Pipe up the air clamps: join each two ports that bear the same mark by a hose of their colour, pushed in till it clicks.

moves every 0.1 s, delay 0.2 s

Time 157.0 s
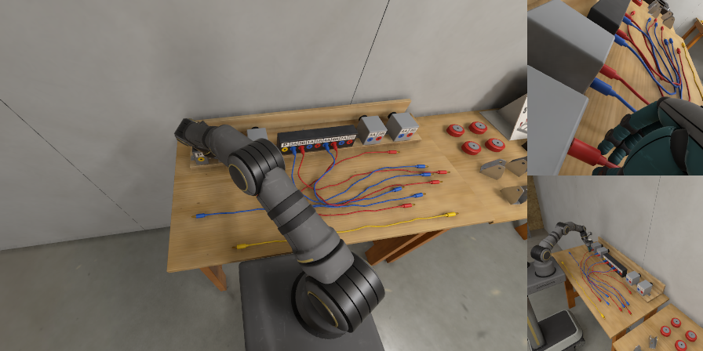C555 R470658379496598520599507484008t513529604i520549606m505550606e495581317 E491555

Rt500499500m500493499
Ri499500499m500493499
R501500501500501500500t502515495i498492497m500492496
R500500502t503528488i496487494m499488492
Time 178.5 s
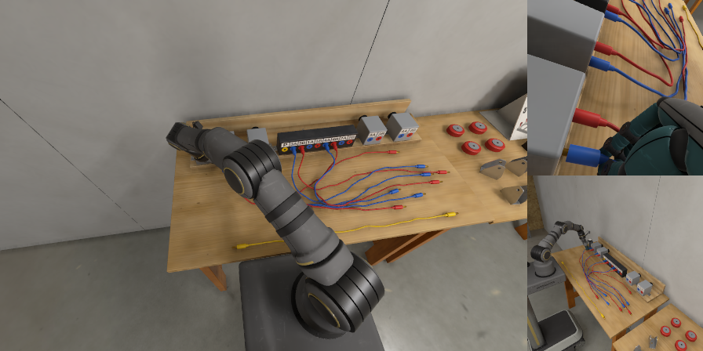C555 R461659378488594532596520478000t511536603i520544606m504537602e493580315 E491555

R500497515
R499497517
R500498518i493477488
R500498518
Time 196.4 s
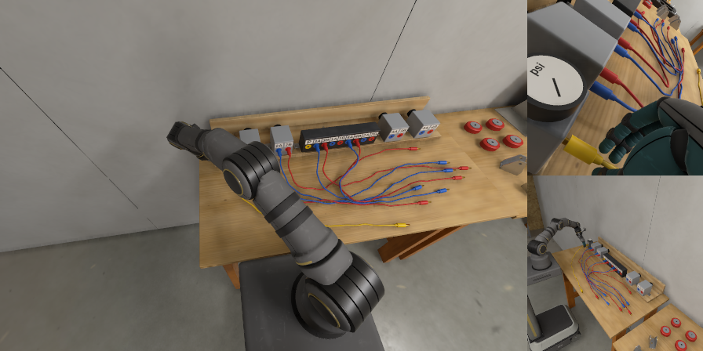C555 R465658377495598519600506493010t512528604i520551605m506551605e492582315 E491555

R501499499507511504500t500504500i500495500m500495500
Rt500504500i500495500m500494500
Rt500499500i500495500m500494499
Ri500496500m499493499
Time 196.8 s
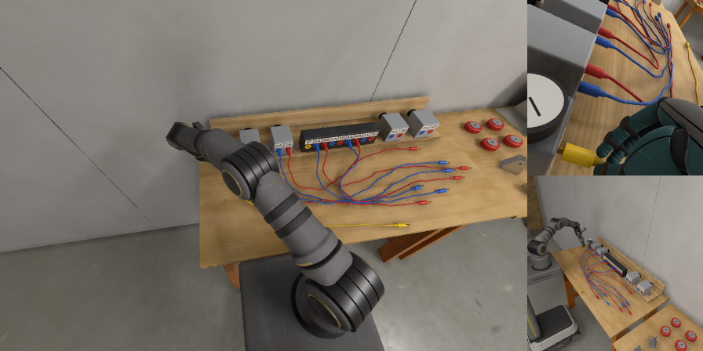C555 R464657377495596529597512479004t513531604i520546605m506549606e492581315 E491555

R500500502t501509497i499496498m499494497
hold
R500500504
R500500505
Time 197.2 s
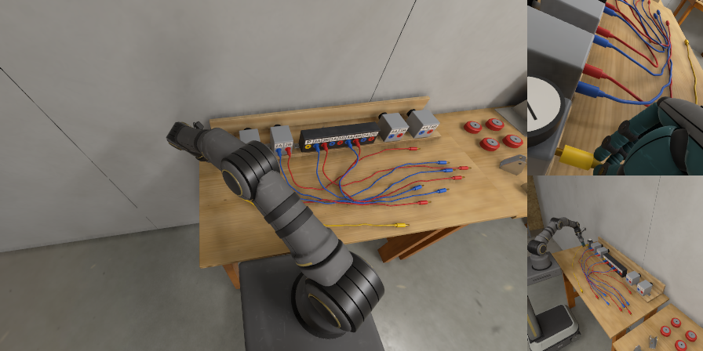C555 R464657377494596529597512479001t512531604i520544605m505546606e492580315 E491555

R501500507t501508498
R500500510
R500500513
R500500516
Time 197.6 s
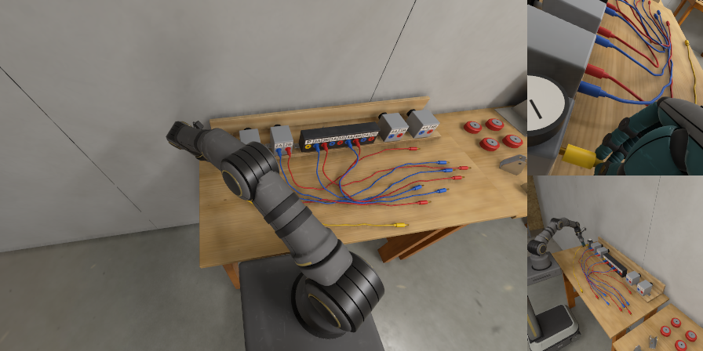C555 R464657378495596528597512479001t511532604i520544605m505547606e492582316 E491555

R500500517
R499501517501500500500
hold
hold
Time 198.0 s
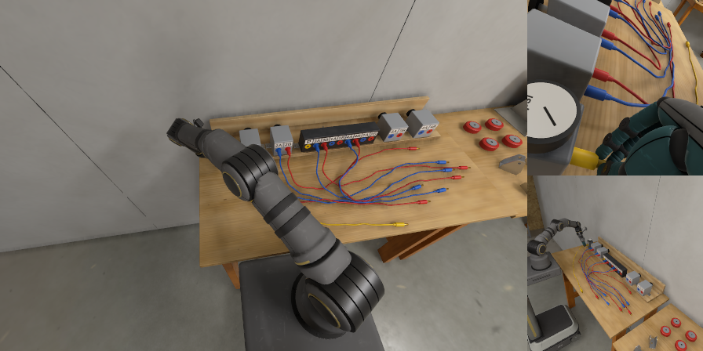C555 R464657381495596528597512478000t510534604i520545605m505548606e491584317 E491555

hold
hold
hold
R501501502
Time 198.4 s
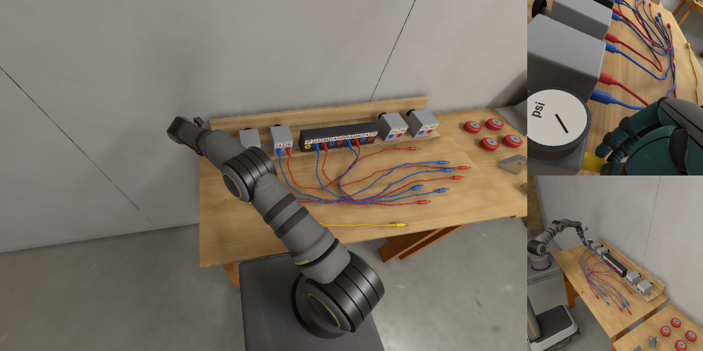C555 R464657382495596528597511478000t508535603i521546605m505549607e491586318 E491555

R503500498500500500500t505500500i499499499m500496498
R504500497t505493501i500505500m500502499
R504499497t505488501i500510500m500507499
R504498498t504489501i500510500m500508499
R503494499t504490500
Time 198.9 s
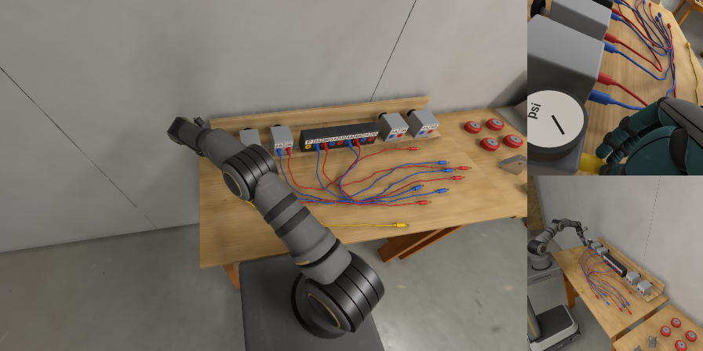C555 R465657380495596528597511478005t509531604i520548605m506550606e492583316 E491555

R502489499t502495500
R503482497t500499500
R511477493499496500500t499501500e513473495
R523475488498492500500
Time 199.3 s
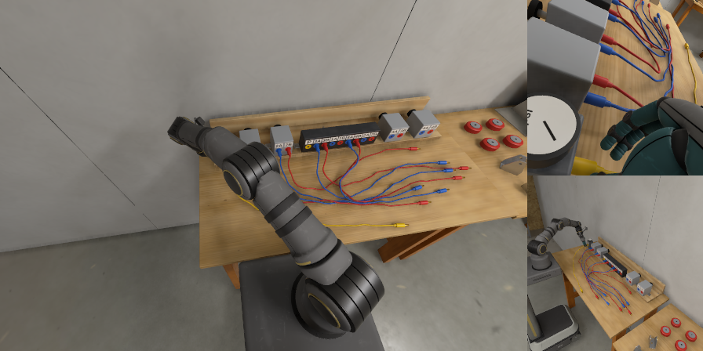C555 R466655380495596529597511478023t514521604i520556605m506557605e492582316 E491555

R542480482497487500500
R558486477496483499500
R570491474495480499500
R574494473495478498500
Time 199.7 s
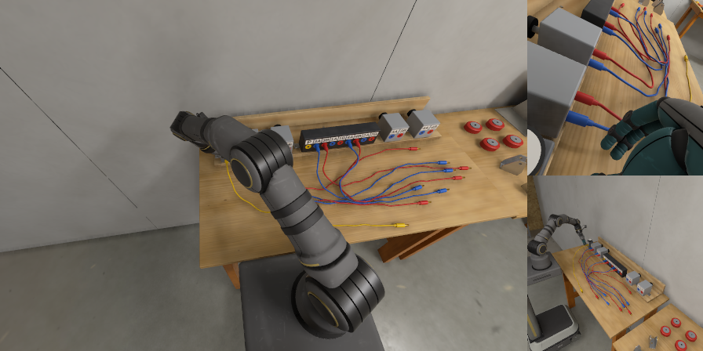C555 R474647375492596526599511488023t513521604i520557605m506557605e502564310 E491555

R576496473495478498500
R575497473495478497500
R575497473495479496500
R575496475495479496500
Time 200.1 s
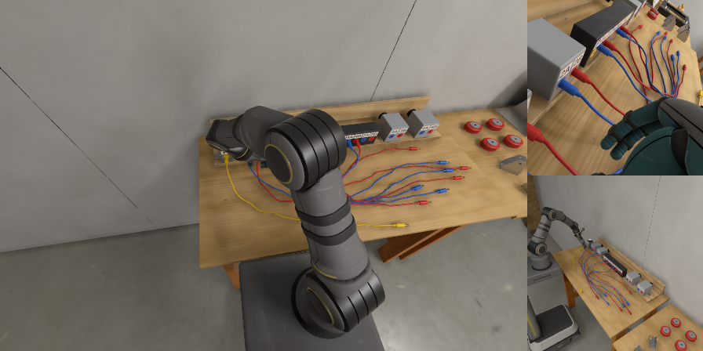C555 R499645366488597519599510513023t513522604i520557605m506557605e516548298 E491555

R575496481495478496500
R573497492495478496500
R561500517496478496500
R549502541496478496500
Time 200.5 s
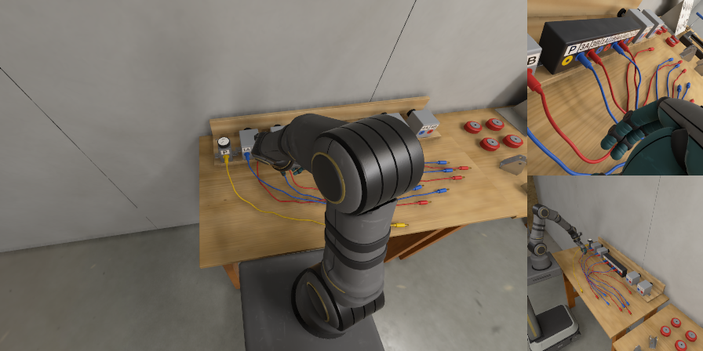C555 R521644359488599511593507535023t513522604i520557605m506557605e525543288 E491555

R549504550497478496500
R558505543498478495500
R570505527498478495500
R574505513499478495500
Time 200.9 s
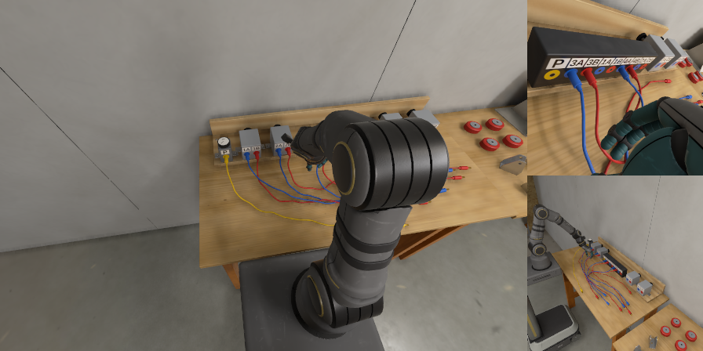C555 R543644370491600503579506561023t513522604i520557605m506557605e530544293 E491555

R575505497499478495500
R571505482499479495500
R559505473499481496500
R546504469499484497500
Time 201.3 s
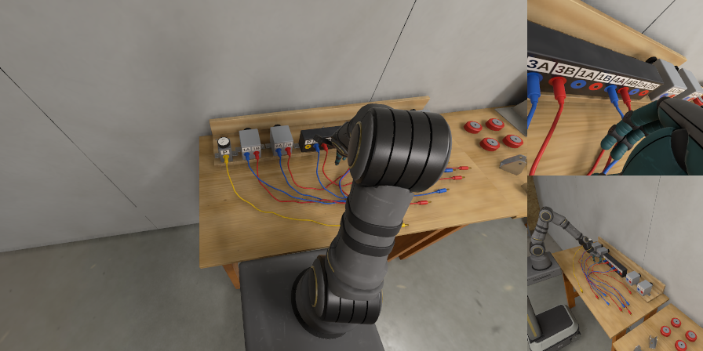C555 R568646373496600499560503580023t513522604i520557605m506557605e540546296 E491555

R537504469500486497500
R533503468500488497500
R531504466500488497500
R530504465500487497500e536507460
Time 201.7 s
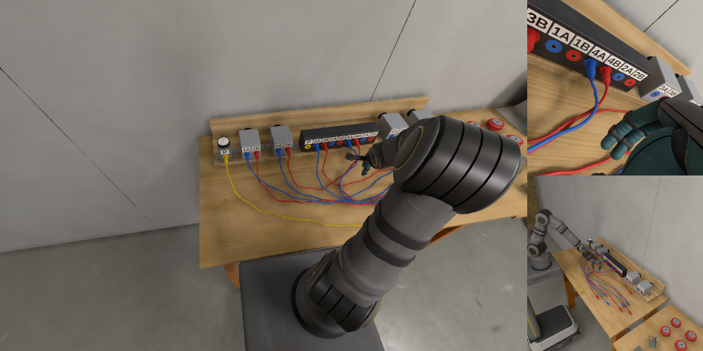C555 R584648363501600498544502590023t513522604i520557605m506557605e553546287 E491555

R530504462500486497500e536511453
R531504456500485497500e537517440
R532505448500483496500
R532509443501481495500
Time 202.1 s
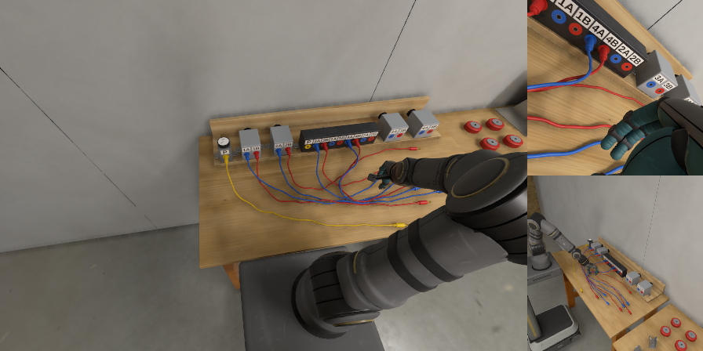C555 R594650351504600498529500596023t513522604i520557605m506557605e565549272 E491555

R530516443502481495500
R523525455501483496500
R515530471501487497500
R506525487500492498500
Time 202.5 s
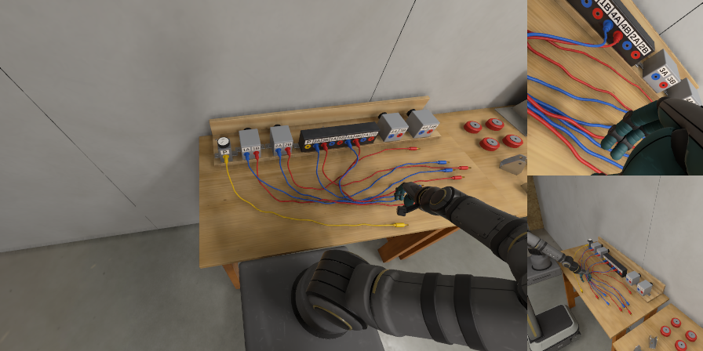C555 R605653332510600501508498600023t513522604i520557605m506557605e576563245 E491555

hold
R500504499
hold
hold
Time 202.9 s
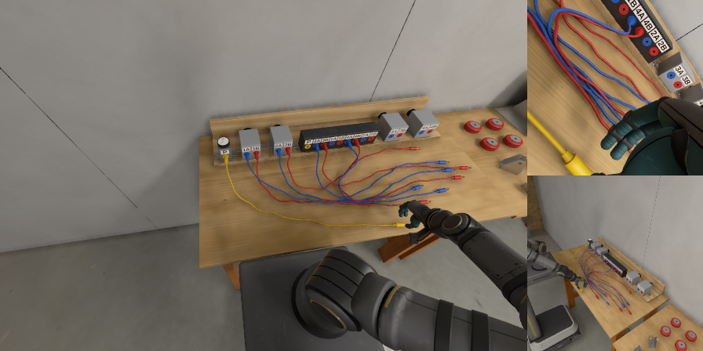C555 R608661326512599503498497600023t513522604i520557605m506557605e579570241 E491555

hold
hold
R499500502
hold
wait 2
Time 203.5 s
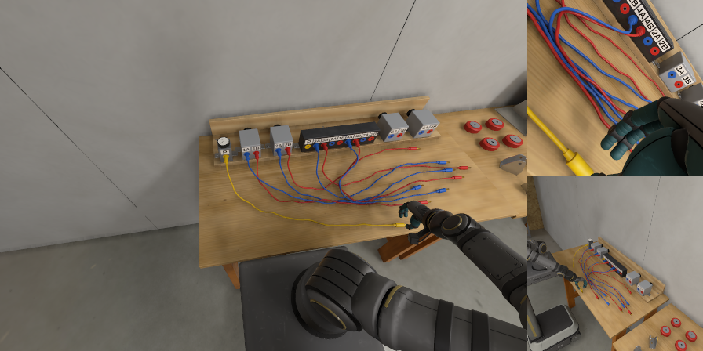C555 R608661326512599503498497600023t513522604i520557605m506557605e579569241 E491555

R497504501
R496509500500501500500
R495515500
R496518500
R497517501
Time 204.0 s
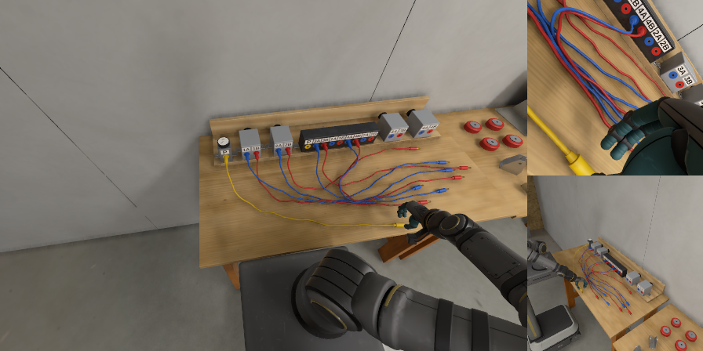C555 R607663326512599503499497600023t513522604i520557605m506557605e579569242 E491555

R499514501
R499508501
hold
hold
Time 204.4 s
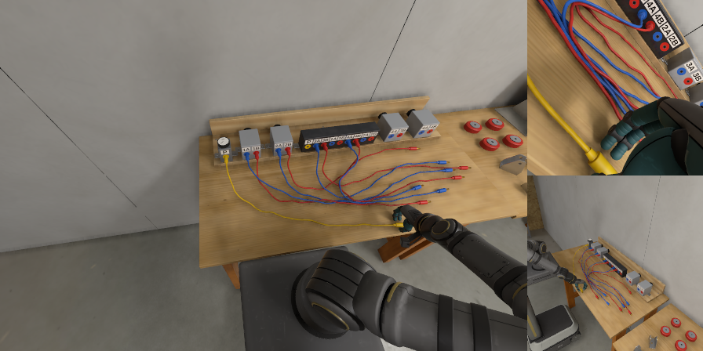C555 R606668326512599503499497600023t513521604i520557605m506557605e582571245 E491555

Rt501501500
Rt501506499i499498500m500497499
Rt501511497i499495499m499495498
Rt502516496i499493498m499493498
